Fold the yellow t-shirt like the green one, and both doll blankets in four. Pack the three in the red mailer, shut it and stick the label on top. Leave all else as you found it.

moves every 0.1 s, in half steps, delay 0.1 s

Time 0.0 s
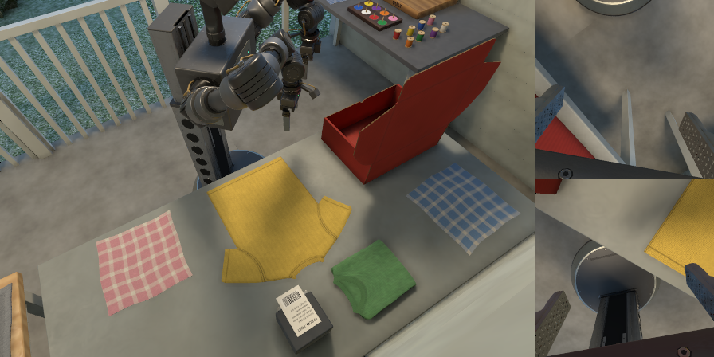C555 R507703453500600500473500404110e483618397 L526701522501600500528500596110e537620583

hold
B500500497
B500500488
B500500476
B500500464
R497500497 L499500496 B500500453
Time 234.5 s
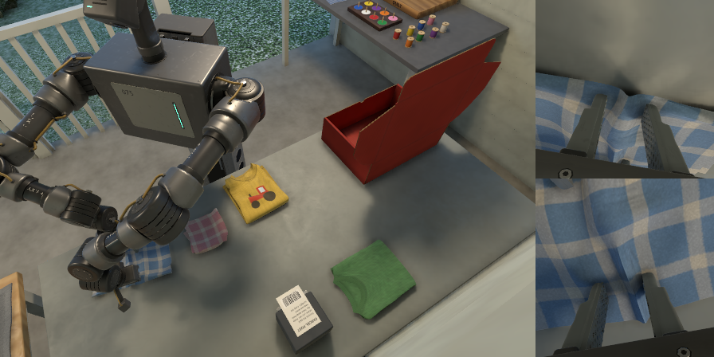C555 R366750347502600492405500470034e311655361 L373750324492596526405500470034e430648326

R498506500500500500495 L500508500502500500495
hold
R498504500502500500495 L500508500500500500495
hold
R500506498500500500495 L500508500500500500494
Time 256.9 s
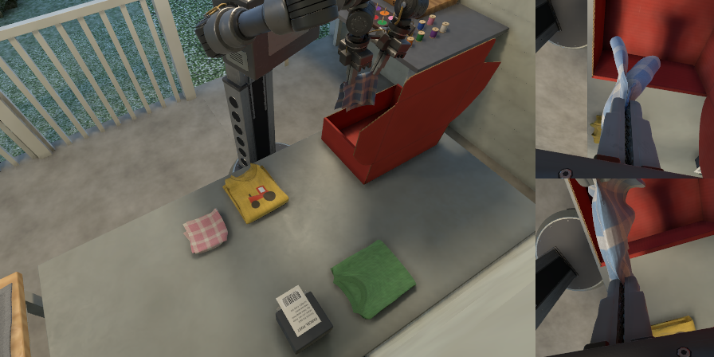C555 R556671461503600502545500411002e515583415 L578671472471595485545500411003e625594538

B500500513
R498500499500502500500 L498500499500502500500
hold
hold
hold
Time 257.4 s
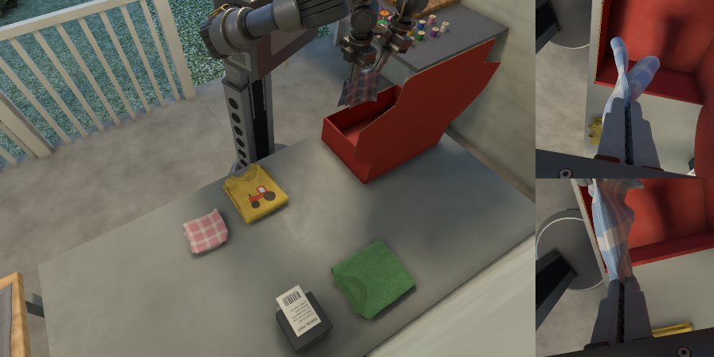C555 R559671464503600502548500412002e520583416 L580671476472595484548500412003e624594544

hold
hold
hold
hold
hold
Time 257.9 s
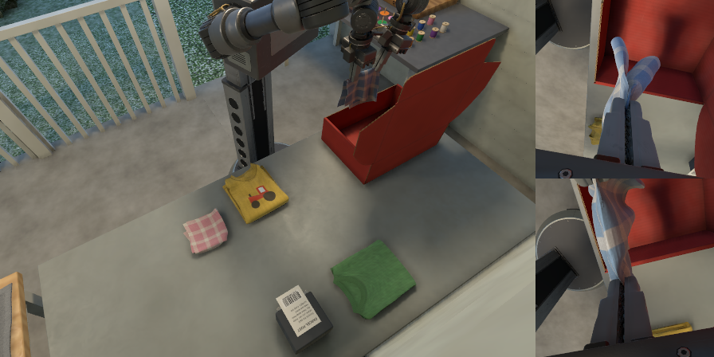C555 R559671464503600502548500412002e520583416 L580671476472595484548500412003e624594544

hold
hold
R506506492498500499500 L507506494498500499500
R517512484495498497500 L515514484495498497500
R527522473491498496500 L527522473491498496500
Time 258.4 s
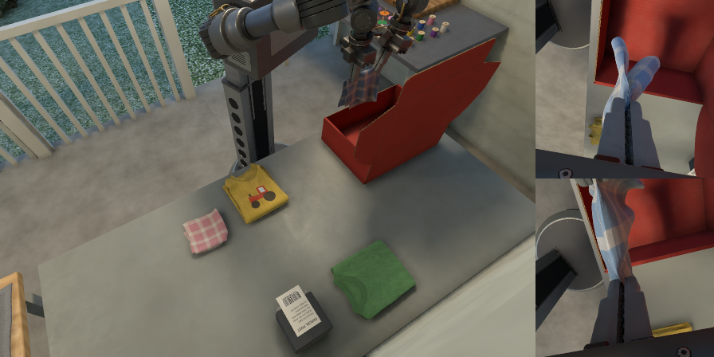C555 R559671464504600501548499412002e520583416 L580671475472595484548499412003e624595544

R535528465488498494500 L535528467488498494500
R538534462488498493500 L539534464488496493500
R535534463486498493500 L535536465488496493500
R530536462486498493500 L531536464488496493500
R528536461486498493500 L528536463488498493500
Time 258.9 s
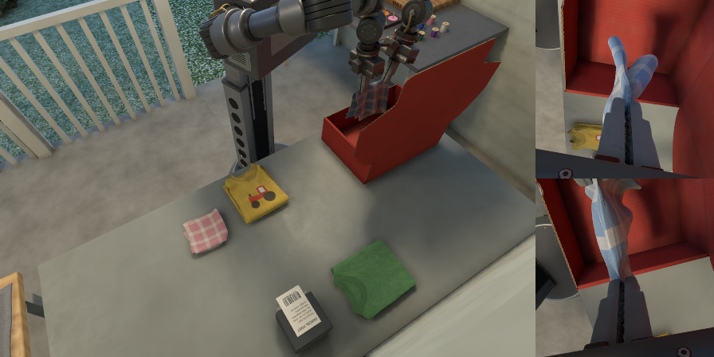C555 R567679455508599492549490414002e523587418 L588679467476594475549490413003e626600542

R526538461488498494500 L526538463488498493500
R524540462490498494500 L524538464488498494500
R522540464492498494500e510522500 L522540464490498494500e503526485
R520540464492500494500 L520542464490500494500e499524480
R519542465490500494500 L519544467490500494500e502532483
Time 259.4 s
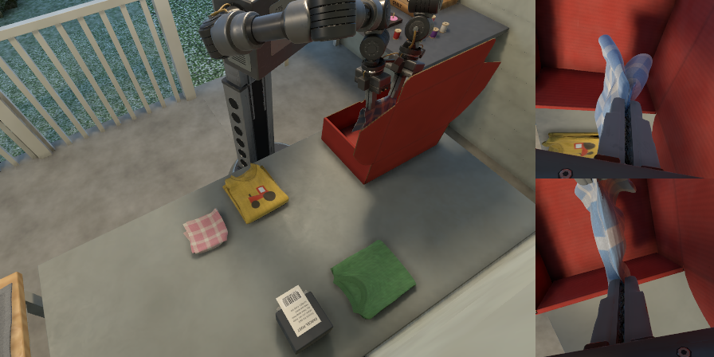C555 R574688446513598484550479416002e527593418 L594688458481592466549479416003e627608538

R519544465491500496500 L521544466491500496500e502536483
R519548467491500496500 L521546466493498496500
R519546469493500496500 L521546466493498496500
R517548469492500494500 L519548469490500494500
R517546469490500494500 L517548469490500494500
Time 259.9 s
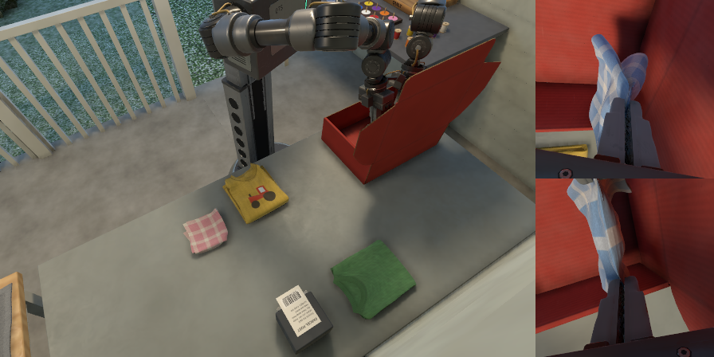C555 R579700438516596477549472417002e530601418 L599700450485591461549472417003e628616533

R513540476 L513540476493500496500
R510530483495500497500 L510530483495500497500
R504514491 L506516492
R501504496498500499500
hold
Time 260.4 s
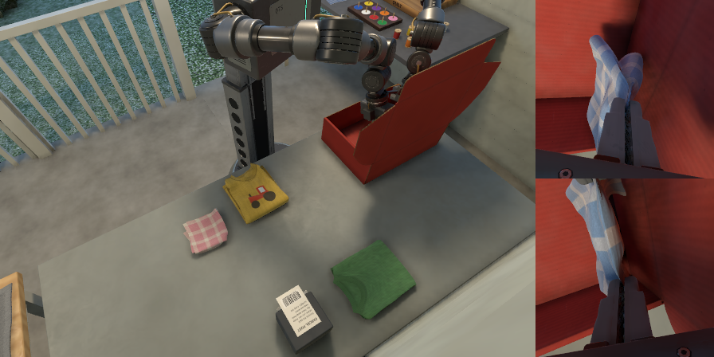C555 R582708432519594472548466419002e532608417 L603709444488589456547466418003e627624531

hold
L500498500
hold
hold
R498500500
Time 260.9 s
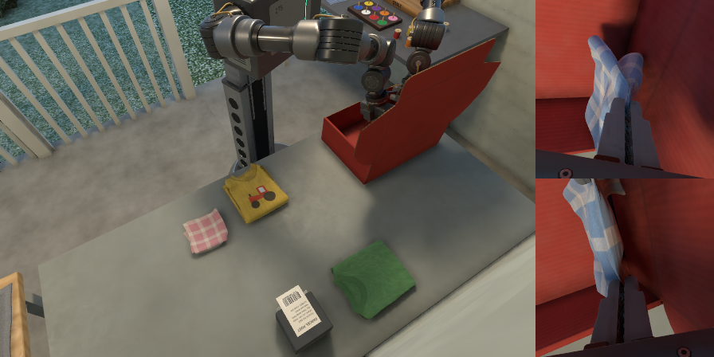C555 R582708432520594472547466419002e532608418 L602709444488589456547466419003e627624531

hold
hold
hold
hold
R500502500 L500502500
R500506500 L500506500
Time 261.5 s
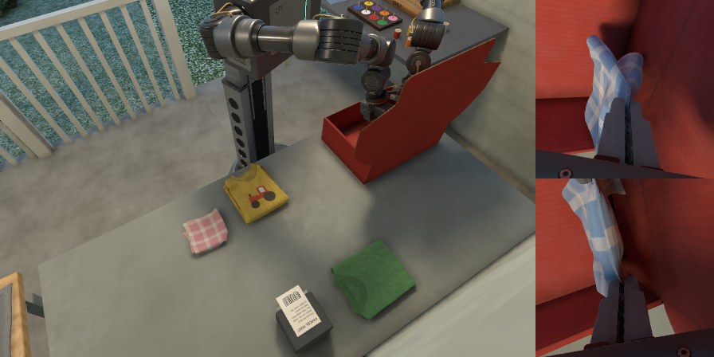C555 R582708432520594472547466419002e532608418 L602708444488589456547466419003e627624531

R500510500 L500510498498498500500
R500512500 L501512498
R500512500 L502512500
R500512500 L500512500
R500512500 L500512500
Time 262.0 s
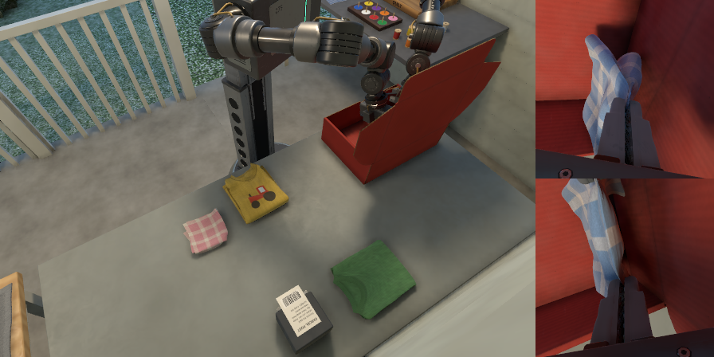C555 R582711432520594472547466419002e533610418 L603711444488589455548466419003e628626531

R500512500 L500512498
R500512498 L500512500
R500512498 L500512500
R498512500 L500512500
R498512500502498500500 L498512500
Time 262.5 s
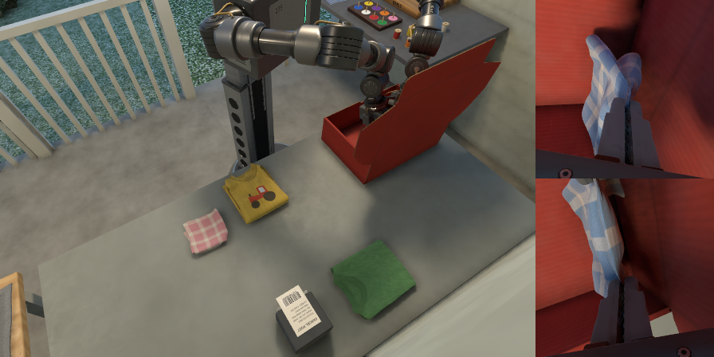C555 R582714432520594472547466419002e533612418 L603714444488589455548466419003e627628530

R499512502 L499512502
R497510503502500501500 L497510505502500501500
R496510507 L497508507
R496508509502500501500 L496508509502500501500
R496508509 L494508510502500501500
